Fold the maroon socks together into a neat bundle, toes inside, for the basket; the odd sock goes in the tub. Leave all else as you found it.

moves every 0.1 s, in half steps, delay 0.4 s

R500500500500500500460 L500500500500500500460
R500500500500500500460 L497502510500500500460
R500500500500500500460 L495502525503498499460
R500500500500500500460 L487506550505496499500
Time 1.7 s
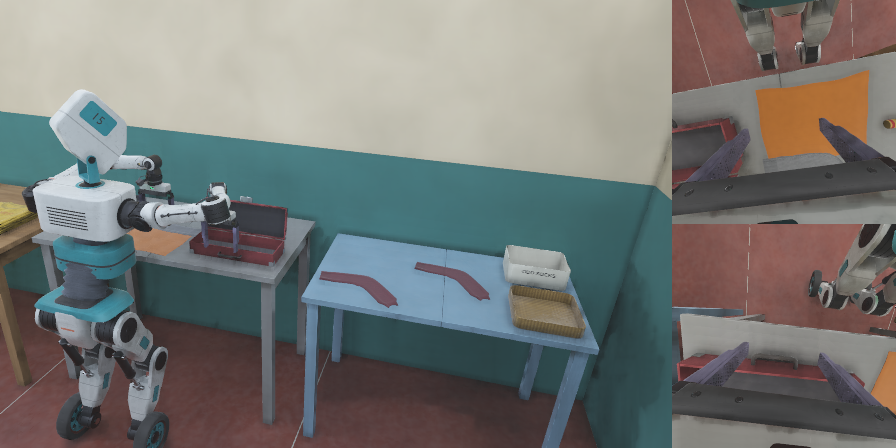C524 R387745713500600500404501527128e402669639 L310731750500600499404500526128e238673767

R500500500500500500460 L479510576510494499460
R500500500500500500466 L474514593512492500460
L469516598513492498470
R500500500 L468516599513492498500
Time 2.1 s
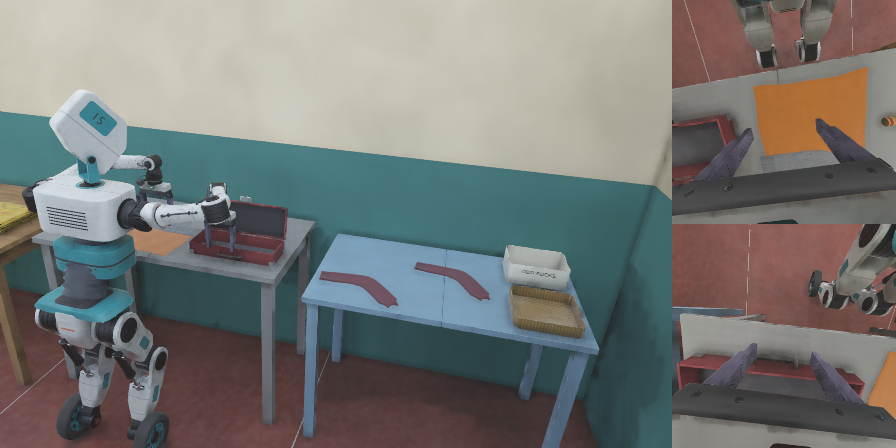C524 R387745713500600500404501527087e402669639 L309731754500600500403500526105e236673768

L469516602513490498500
L471516603513490498500
L469514602513492498500
L470512600513492498500
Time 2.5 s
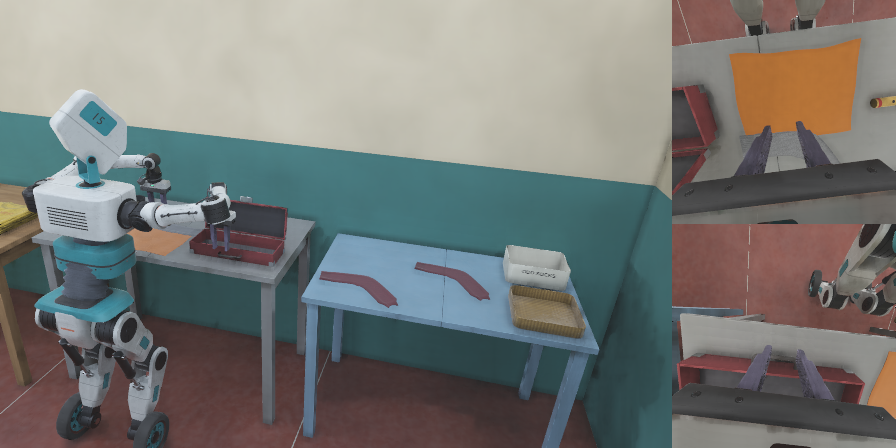C524 R387745713500600500404500527045e402669639 L303734774501600508402499520045e229674770

L471512599513492498500
L473512600513492498500
L472508601514492499500
L471508599514492499500
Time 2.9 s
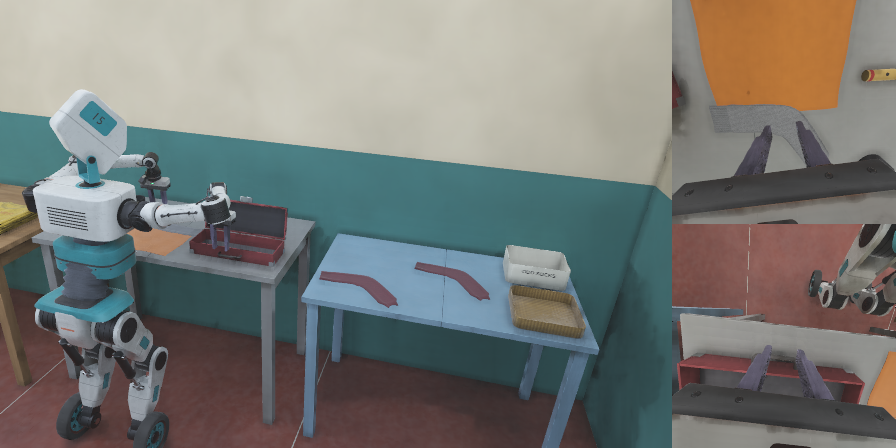C524 R387745713500600500404500527045e402669639 L296738797501598517401499513045e222676771

L474512593513492498500
L479512576511492497500
L485510554508496498500
L492506530
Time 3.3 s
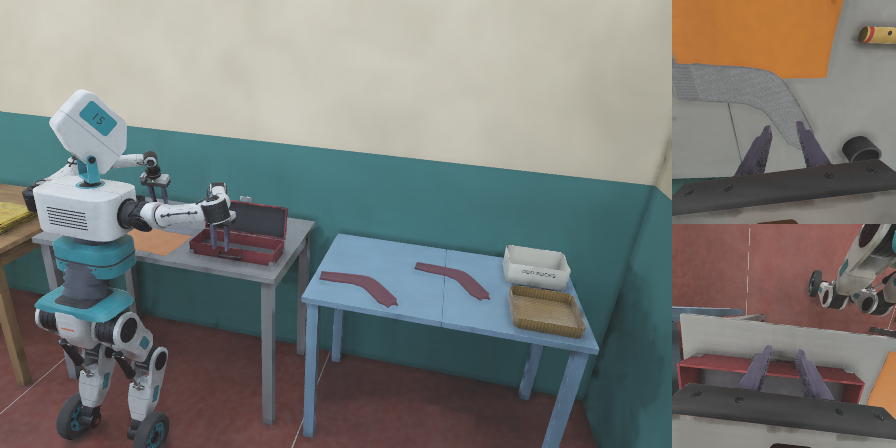C524 R387745713500600500404501527045e402669639 L289740820501596526400499507045e220678772

hold
hold
hold
L500500500
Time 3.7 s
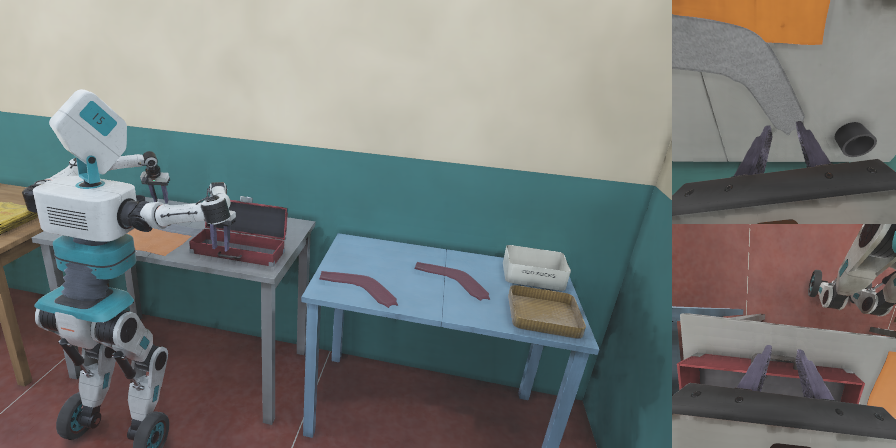C524 R387745713500600500404501527045e402669639 L285743835501595532400500502045e221681772

L500510500
L500524500500498500500
L501542503
L502556501
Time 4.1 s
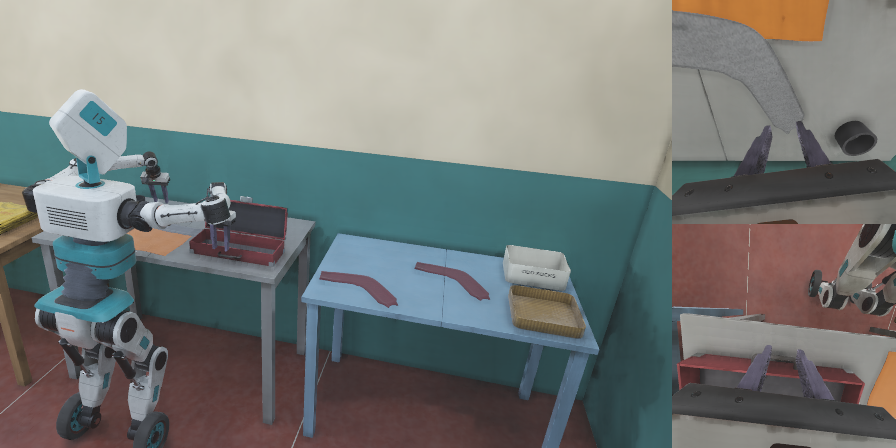C524 R387745713500600500404500527045e402669639 L285743835501595533400500503045e221681772

L500558500502500501500
L501552503
L502542501
L501534498
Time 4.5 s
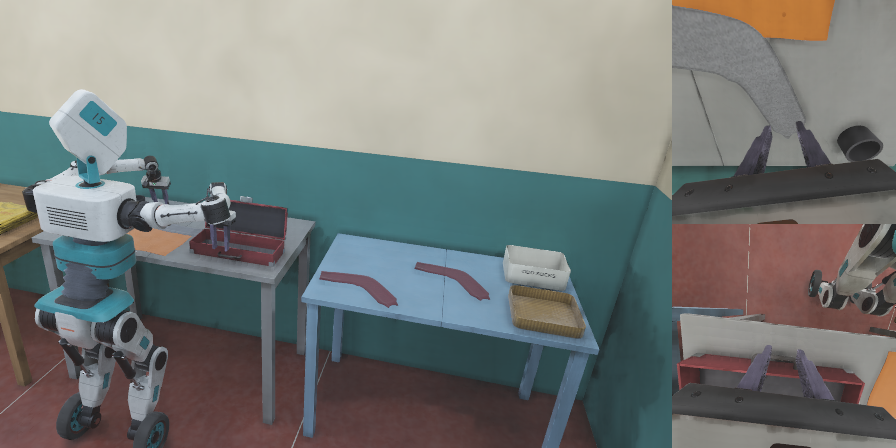C524 R387745713500600500404500527045e402669639 L285750835501595533400500502045e222684772

L499522497
L500514500
L500508500
L498508499
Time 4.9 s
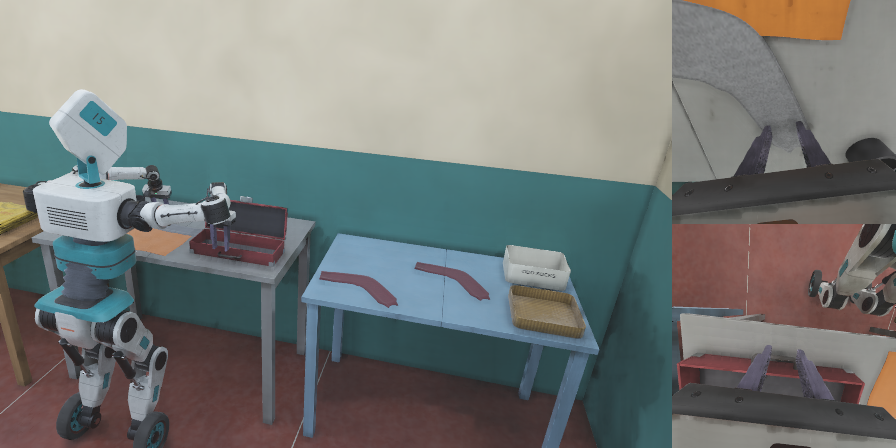C524 R387745713500600500404500527045e402669639 L285760835500594533400500502045e222689772

hold
hold
L503508499498500499490
L505506499498500499490
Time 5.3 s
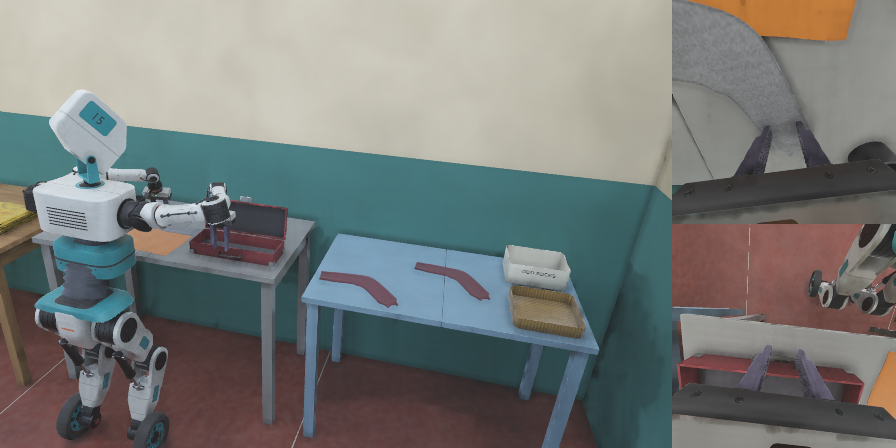C524 R387745712500600500404500527045e402669639 L285762835501594534400500502045e222691772

L505506499499500502490
L505506499499500502490
L507506500500500500490
L510506499500500500490
L508506498500500500490
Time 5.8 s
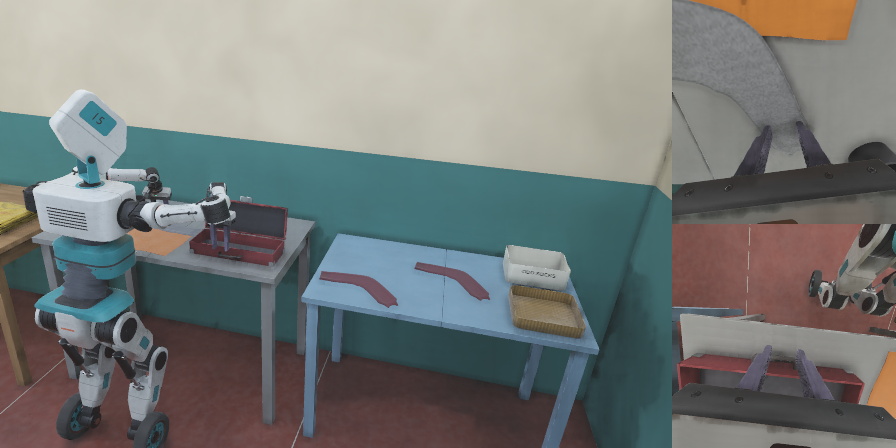C524 R387745712500600500404501527045e402669639 L285762835501594534400501502040e222691772

L505506499
L503506499497500501490
L503506499497500501490
L501506498500500500490
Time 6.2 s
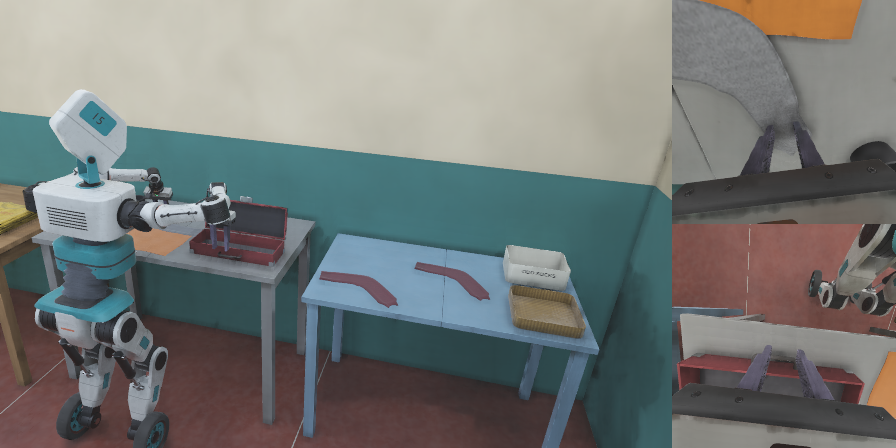C524 R387745712500600500404501527045e402669639 L287762835501594534400500501035e224691772

hold
L498506499500500500492
L498506499497500501492
L498506499497500501492
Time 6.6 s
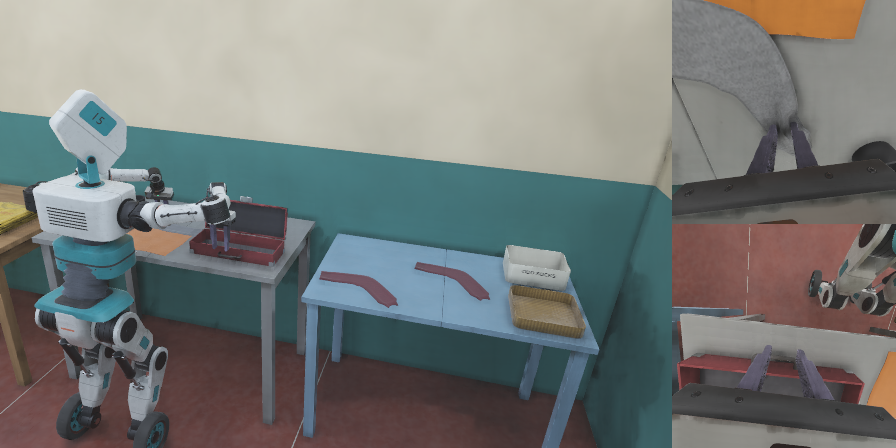C524 R387745712500600500404500527045e402669639 L288762835500594533400500501025e225691772

L500506500500500500494
hold
hold
L499500497
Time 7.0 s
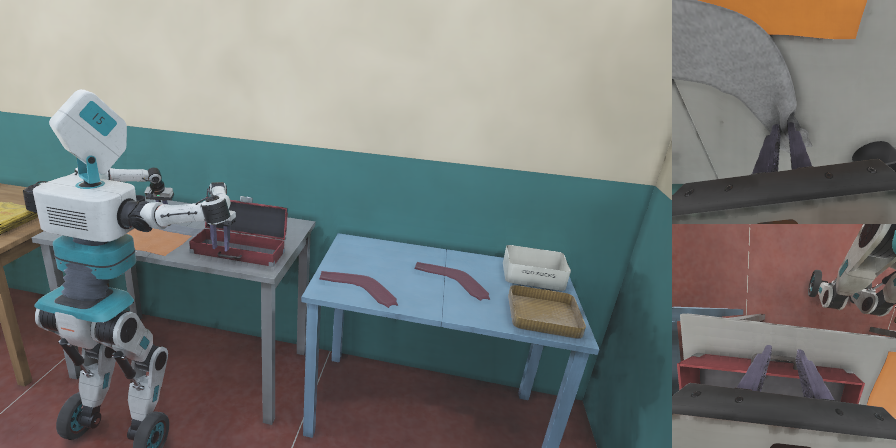C524 R387745712500600500404500527045e402669639 L288762835501594534400500501012e225691772

L500492496
L501478491
L503464488
L505448484502500501500
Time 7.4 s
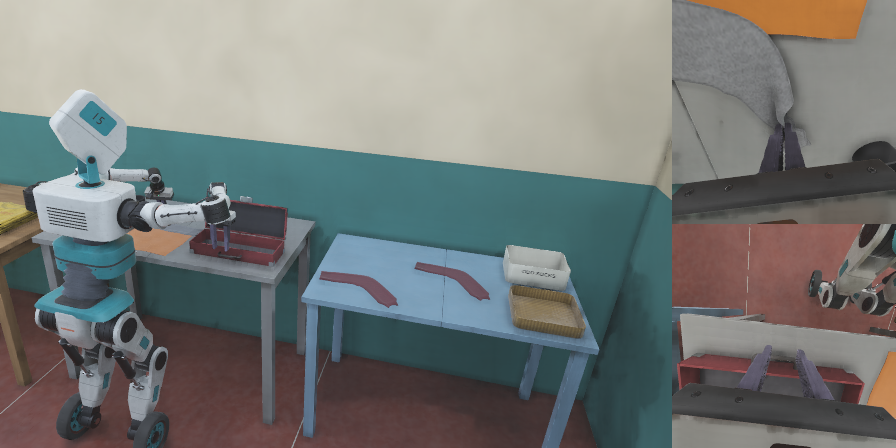C524 R387745712500600500404500527045e402669639 L288762835501594534400500501005e225691772

L504438477504500500500
L506428469507500500500
L507420465509500501500
L509414461512500500500
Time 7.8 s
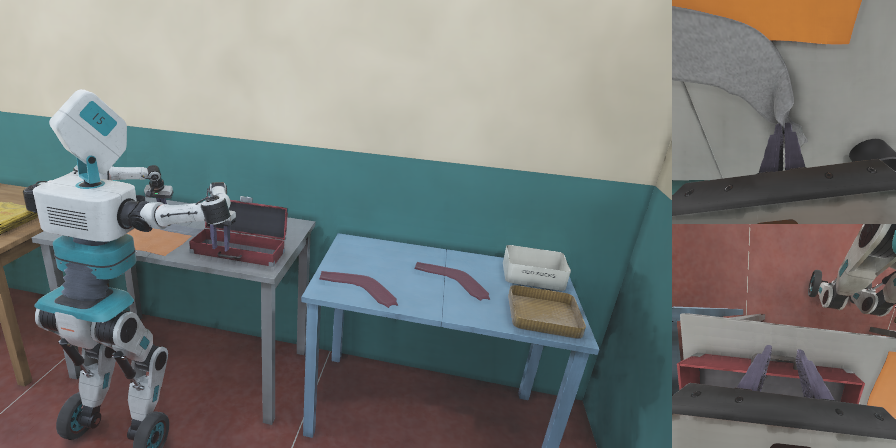C524 R387745713500600500404500527045e402669639 L288758833501594534400500501004e224688772

L508412458513500501500
L510412459513500501500
L512412459513498501500
L503414458513498501500
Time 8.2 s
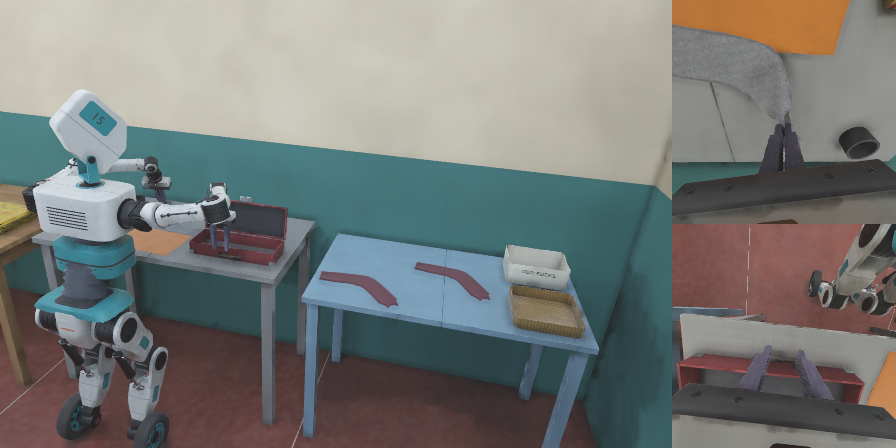C524 R387745713500600500404500527045e402669639 L289742827501592539400500502004e220680772

L490418457513500501500
L473424459513500501500
L461428464512500500500
L448432466512500500500
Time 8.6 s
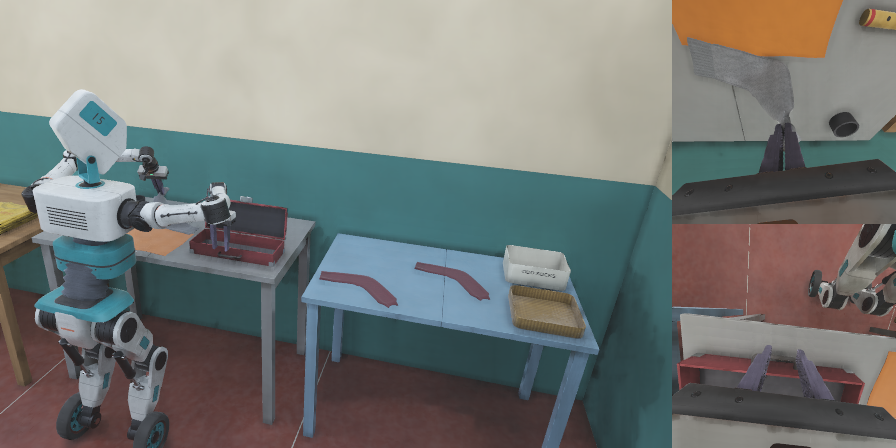C524 R387745713500600500404500527045e402669639 L292722818501587549400500501004e218669770

L438436464513498501500
L431440463513498501500
L430440462512498500500e434468471
L427440463512500500500e432458458
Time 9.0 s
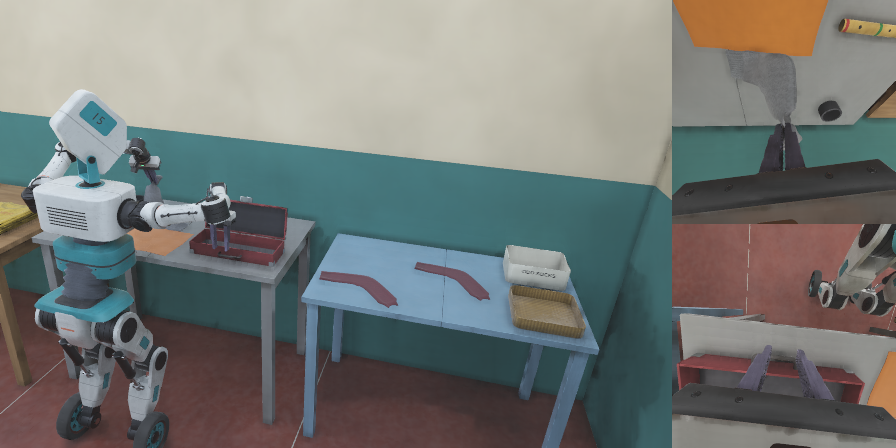C524 R387745713500600500404500527045e402669639 L287705809501581558400500501004e212659767

L430438462512500503500e435460456
L432442461511498502500e440464452
L436446463511498502500e441468450
L445452468509498501500e449482459
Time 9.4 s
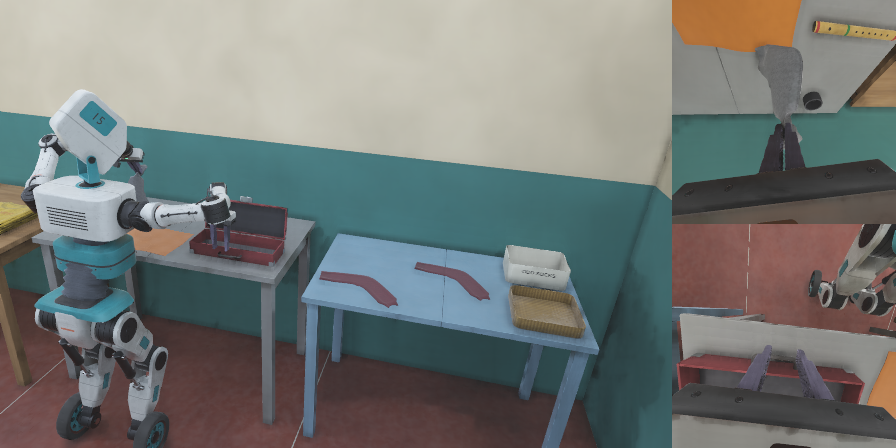C524 R387745713500600500404500527045e402669639 L272691800501574567400501501004e198653762

L454460476507498500500e459486463
L469474487504500500500e469486466
L480484491503500502500e481490477
L490492497e493494489
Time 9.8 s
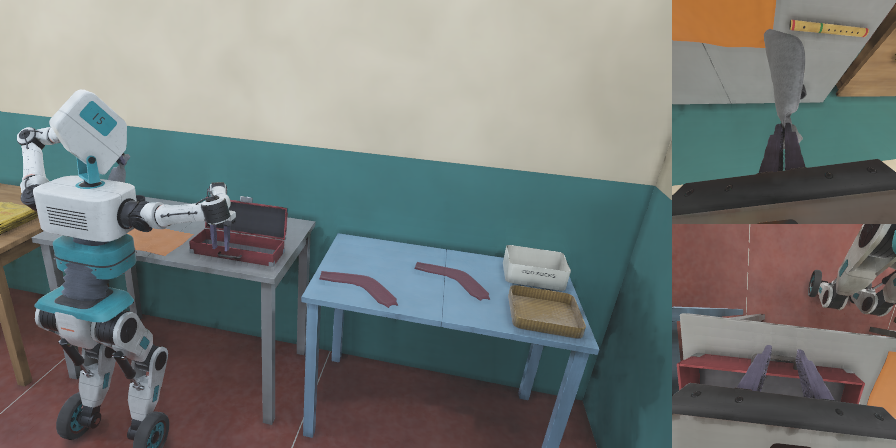C524 R387745713500600500404500527045e402669639 L257678792501567574400500501004e183645751

hold
L500500500
hold
hold
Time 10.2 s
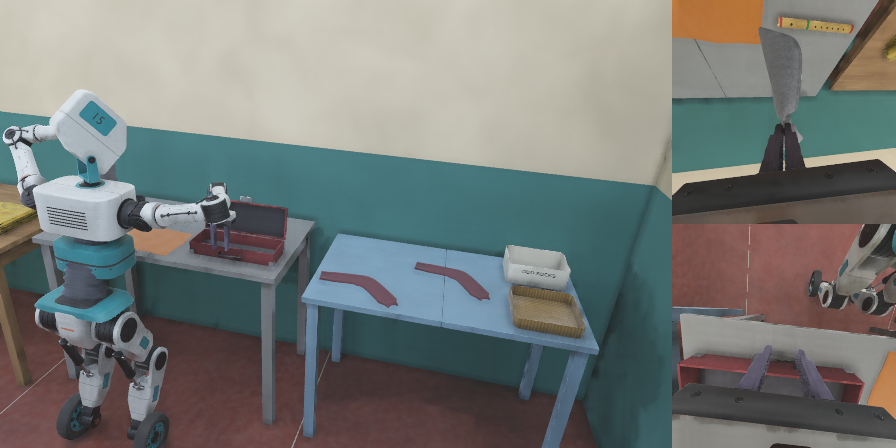C524 R387745713500600500404500527045e402669639 L249671788501563577400500501004e176642744

hold
hold
hold
hold
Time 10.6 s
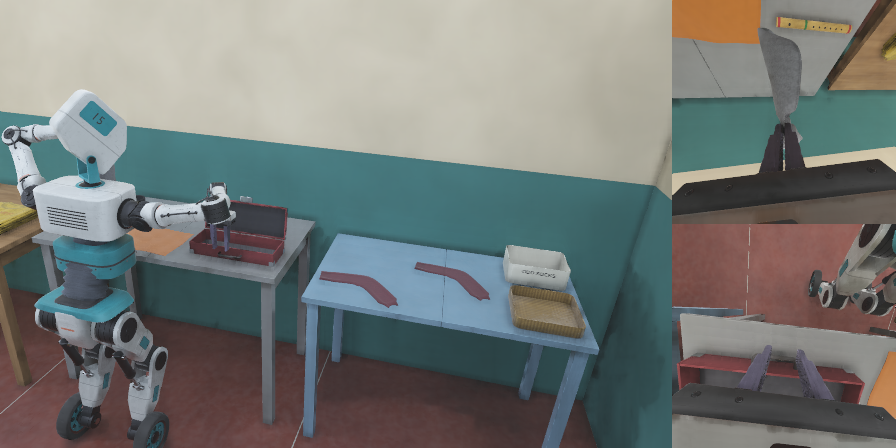C524 R387745713500600500404500527045e402669639 L249671788500564577400500500004e175642744

hold
hold
hold
hold
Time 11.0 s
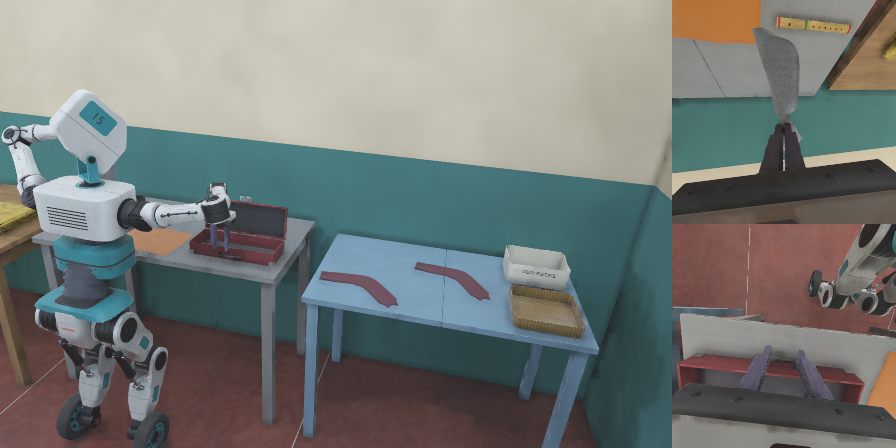C524 R387745713500600500404500527045e402669639 L249671788500564577400500500004e175642744

hold
hold
hold
hold
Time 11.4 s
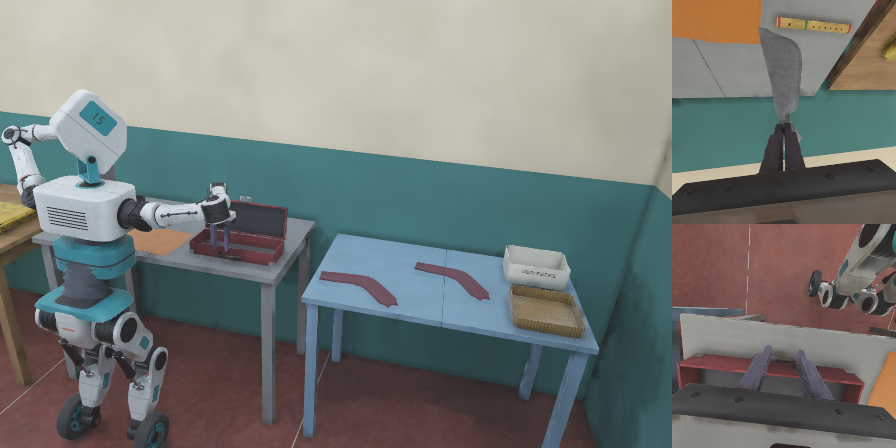C524 R387745713500600500404500527045e402669639 L249671788500564577400500500004e175642744

hold
hold
hold
hold
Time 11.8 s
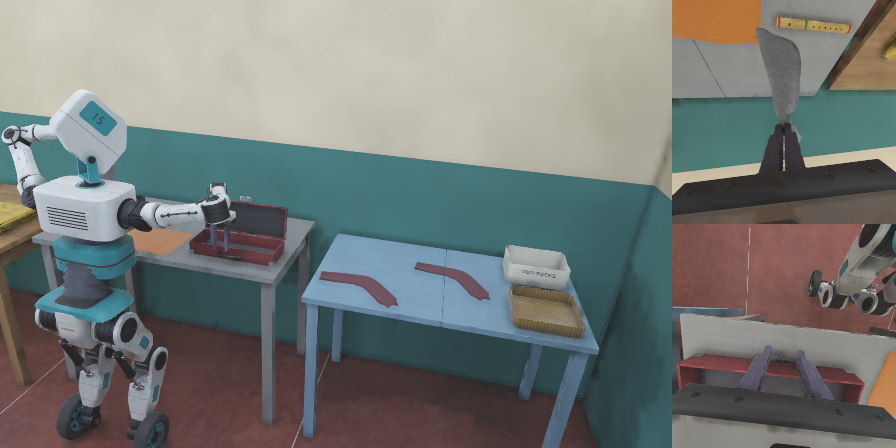C524 R387745713500600500404500527045e402669639 L249671788500564577400500500004e175642744

hold
hold
hold
hold
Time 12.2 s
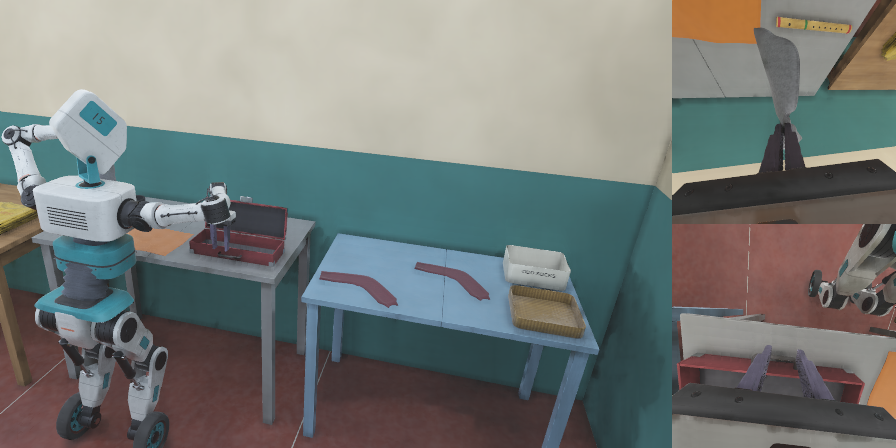C524 R387745713500600500404500527045e402669639 L249671788500564577400500500004e175642744

hold
hold
hold
hold
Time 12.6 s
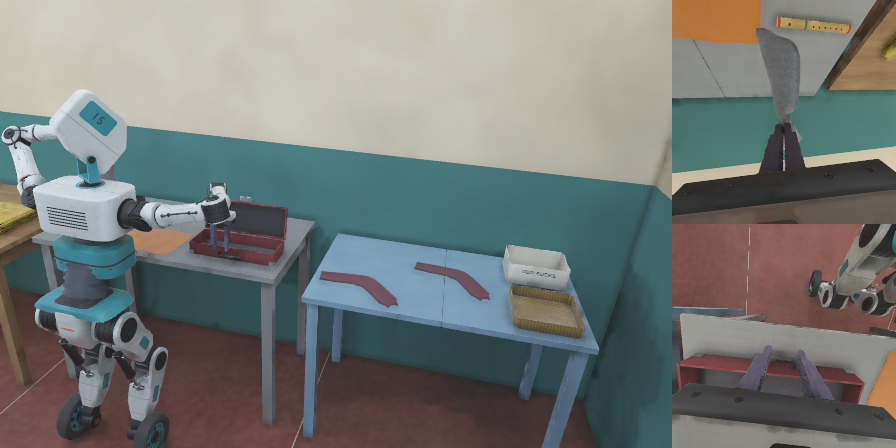C524 R387745713500600500404500527045e402669639 L249671788500564577400500500004e175642744

hold
hold
hold
hold
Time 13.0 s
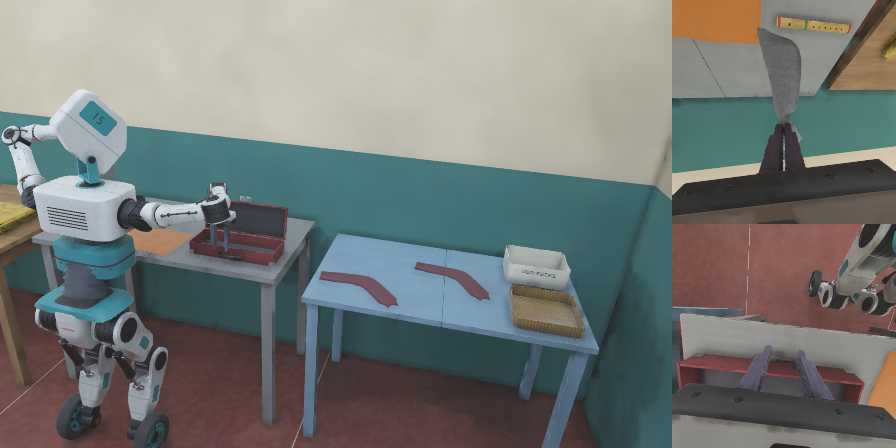C524 R387745713500600500404500527045e402669639 L249671788500564577400500500004e175642744

hold
hold
hold
hold
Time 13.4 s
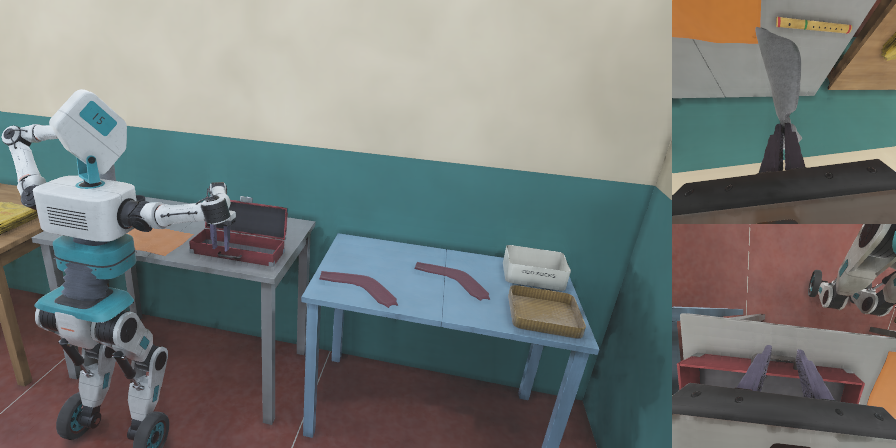C524 R387745713500600500404500527045e402669639 L249671788500564577400500500004e175642744

hold
hold
hold
hold
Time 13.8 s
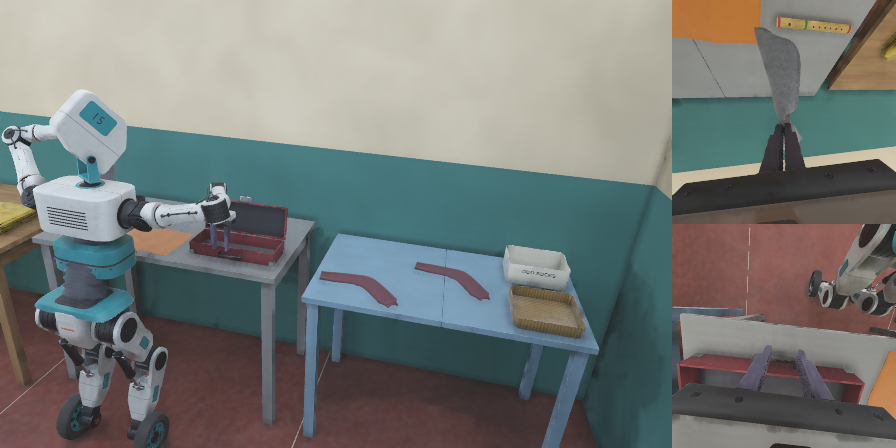C524 R387745713500600500404500527045e402669639 L249671788500564577400500500004e175642744

hold
hold
hold
hold
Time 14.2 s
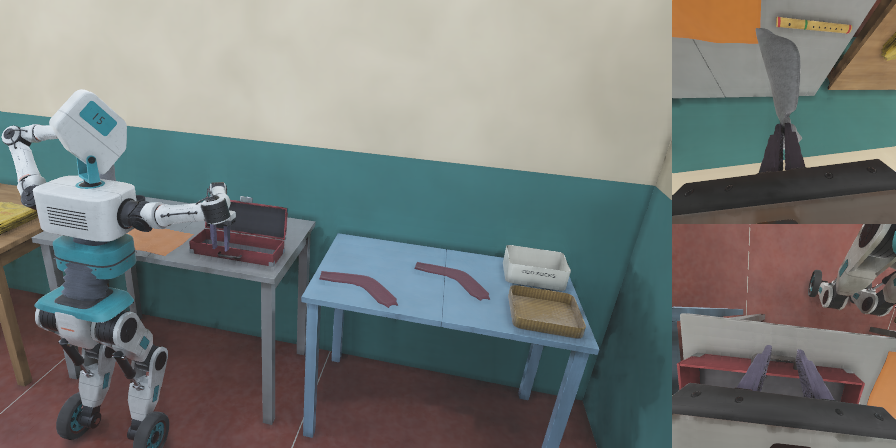C524 R387745713500600500404500527045e402669639 L249671788500564577400500500004e175642744

hold
hold
hold
hold
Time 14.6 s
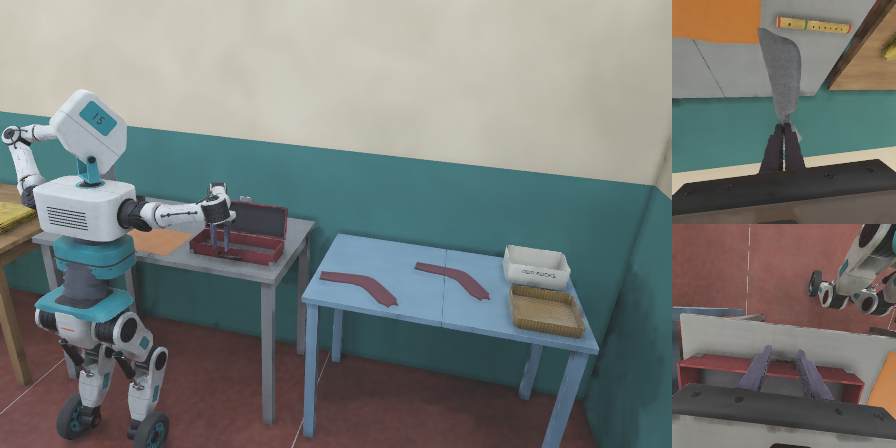C524 R387745713500600500404500527045e402669639 L249671788500564577400500500004e175642744

hold
hold
hold
hold
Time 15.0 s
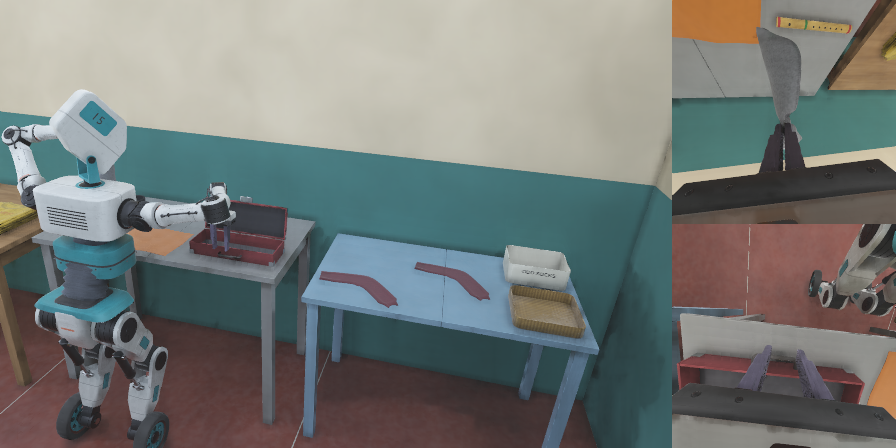C524 R387745713500600500404500527045e402669639 L249671788500564577400500500004e175642744

hold
hold
hold
L499486502498500499500
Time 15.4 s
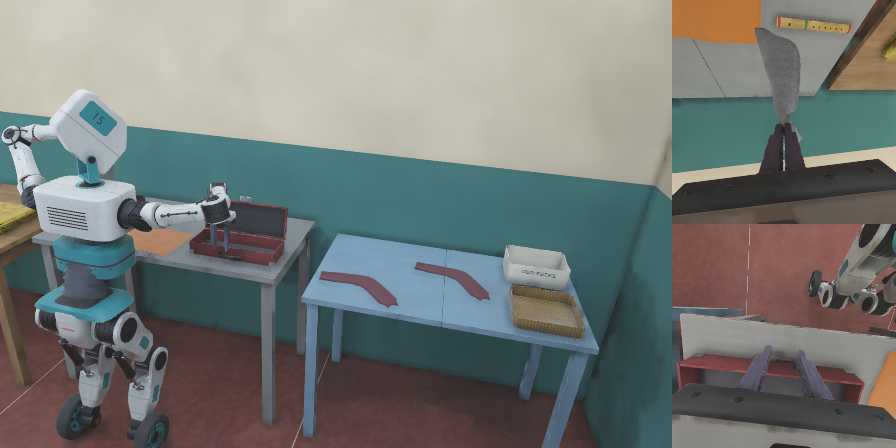C524 R387745713500600500404500527045e402669639 L249671788500564577400500500004e175642744

L499468502
L502448501497500501500
L502438501496500500500
L501446503
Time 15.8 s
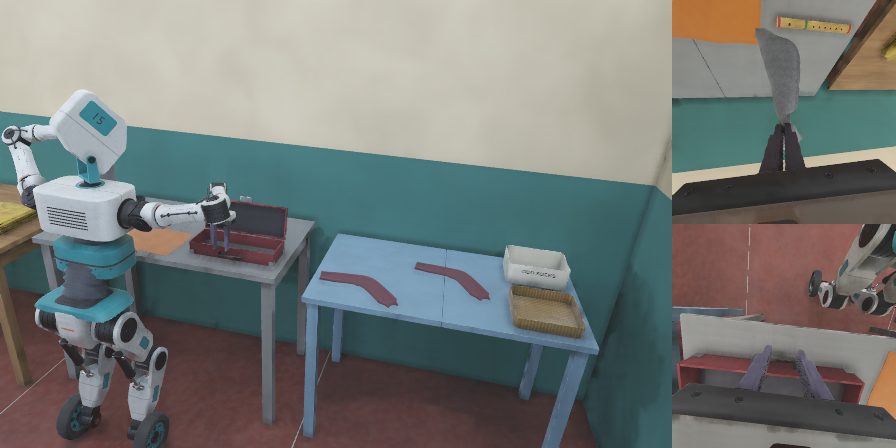C524 R387745713500600500404500527045e402669639 L249671788500564577400500500004e175642744

L499462502497500501500
L499482502
hold
L500500500
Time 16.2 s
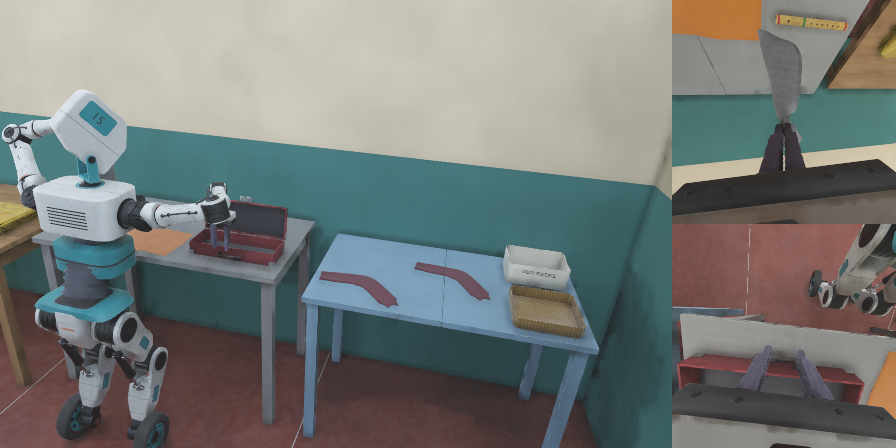C524 R387745713500600500404501527045e402669639 L249660788501566575400500501004e177639742

hold
hold
hold
B500500499
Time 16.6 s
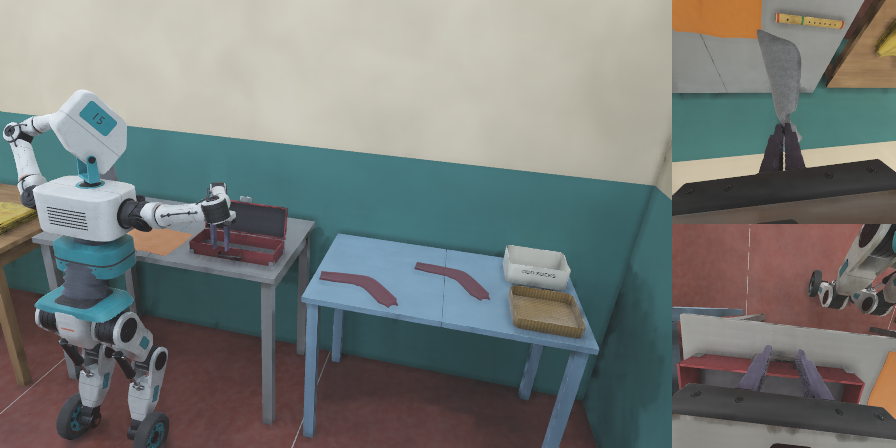C524 R387745713500600500404500527045e402669639 L249655788500567575400500501004e179638742

B500500494
B499500487
B498500481
B498500475
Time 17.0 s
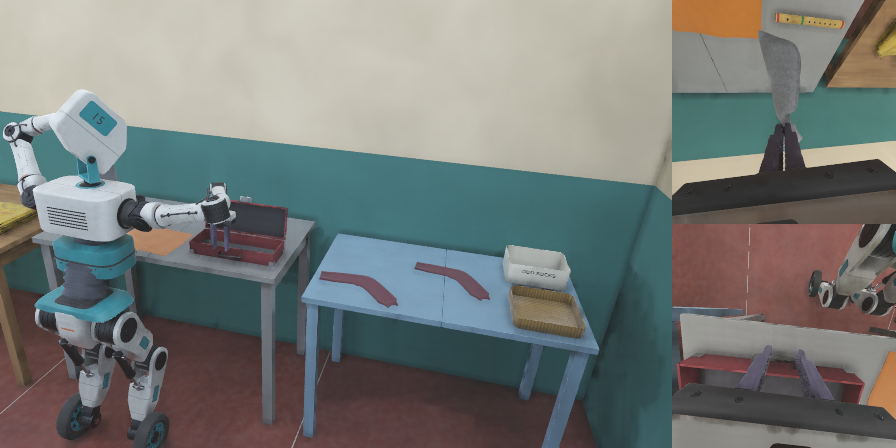C524 R387745713500600500404500527045e402669639 L249655788500567575400500501004e179638742

R501500498 B498500468
L502500501 B498500462
B497500456
B497500451
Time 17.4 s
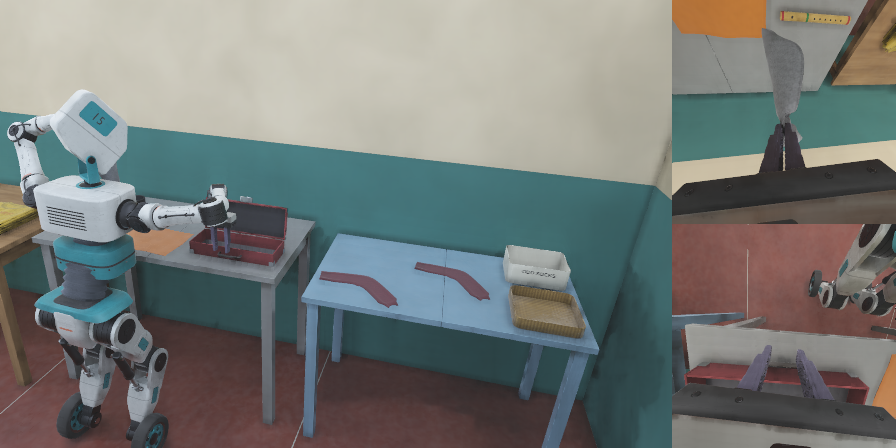C524 R389745707500600500405500531045e401669634 L254655789504567575400500505004e181638745

B497500446
L502500501 B496500441
R499500497 B496501436
R499500497 B496501433
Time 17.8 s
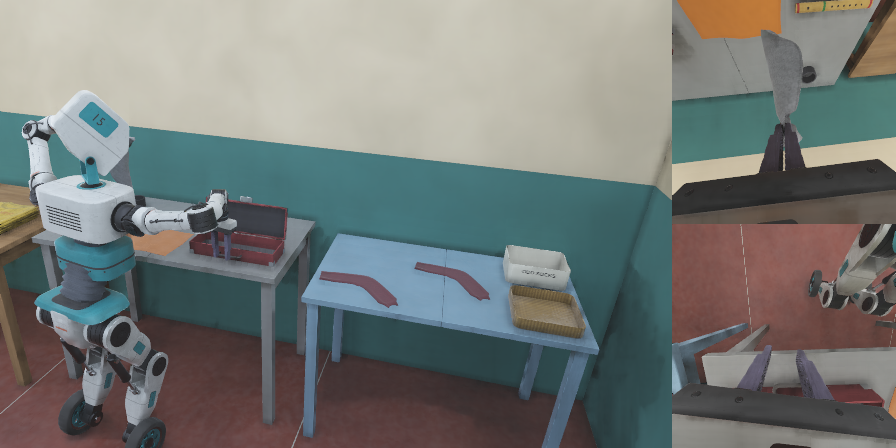C524 R393745690500600500410500543045e396668618 L269655789513567573402500518004e191638753

B495500429
B495500426
B495500423
B495500421
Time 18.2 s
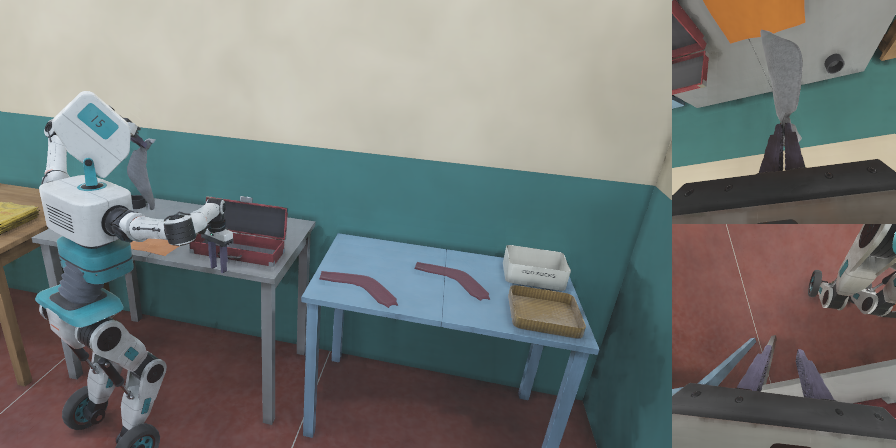C524 R394745665500600500419500559045e384668594 L292655785527567570407500536004e207637765

L500500500 B495501420
B495501418
B494500417
B494500418
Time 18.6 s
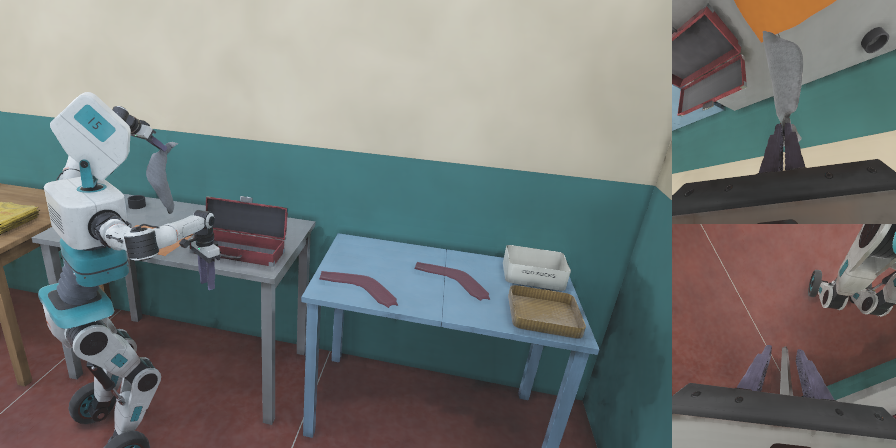C524 R390745634500600500435500576045e364668568 L318655774542567562417500556004e231637774

R499500497 L499498497501502498500 B495500419
B495501419
B495501420
L500500500 B495500422
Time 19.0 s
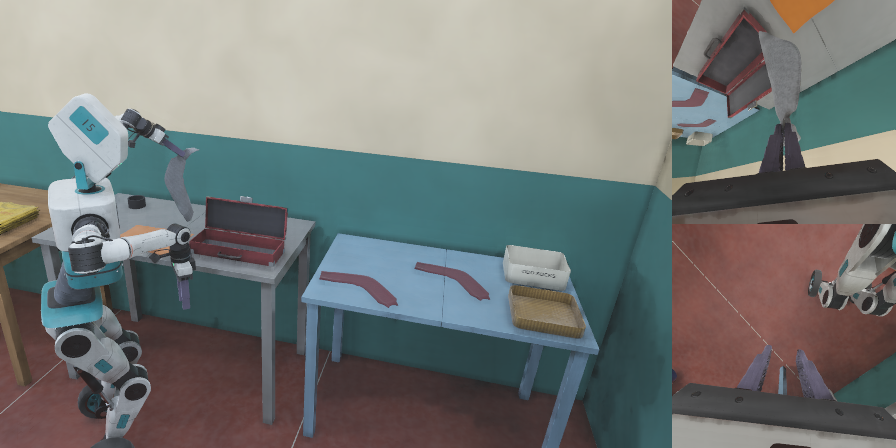C524 R376745602500600500457500590045e335668545 L343655756556567549434500575004e258637778

R500500500 B495500425
B495500428
L499500502 B496500431
B496501435
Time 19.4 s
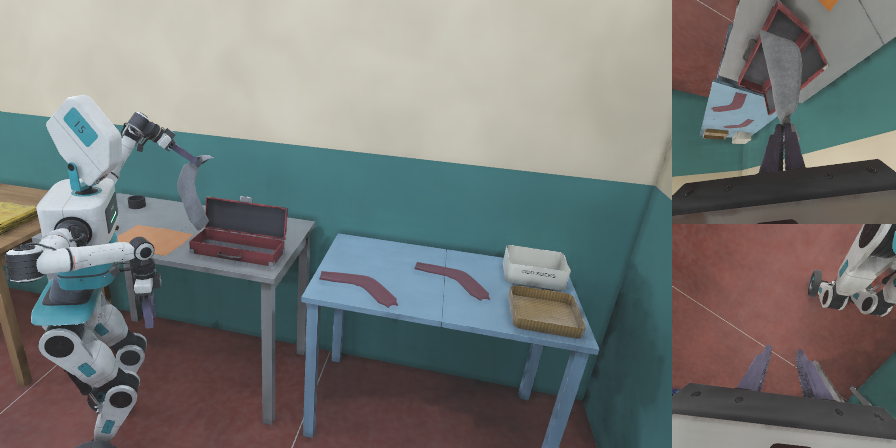C524 R356745575500600500481500598045e301668530 L362655733567566533456500590004e285638776

B496501440
L499500502 B496500445
B497500449
B497500454
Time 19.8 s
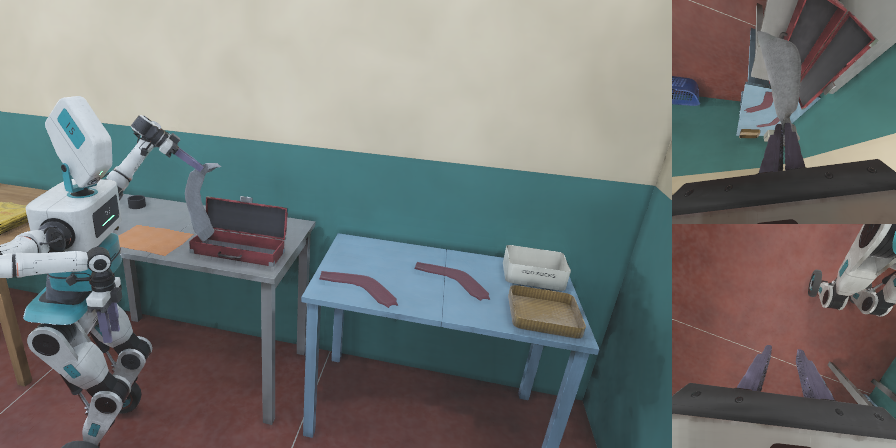C524 R333745556500600500503500600045e269668525 L373655709573566517477500597004e309638767

R502500501 B497500460
B498500466
L499500502 B499500473
B499500479
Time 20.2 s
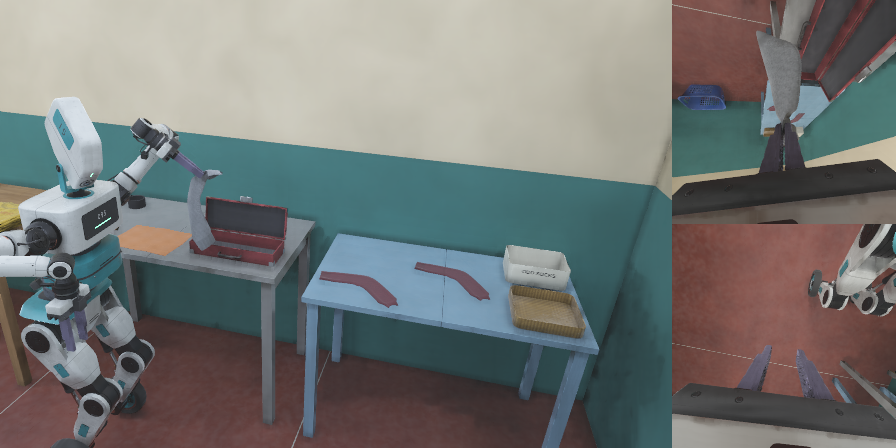C524 R313745546500600500519500598045e243668526 L378655689575566505493500600004e325638757

B499500485
R502500501 L499500502500498500500 B499500491
R502500501 B500500497
B504500500
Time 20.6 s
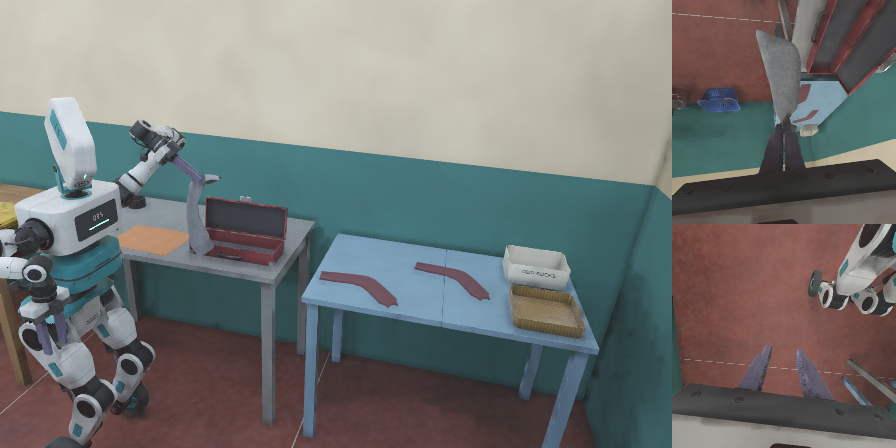C524 R302745542500600500528500596045e228668528 L379655679575566498503500600004e334638750

B509500501
B514500500
B519500500
B524500500
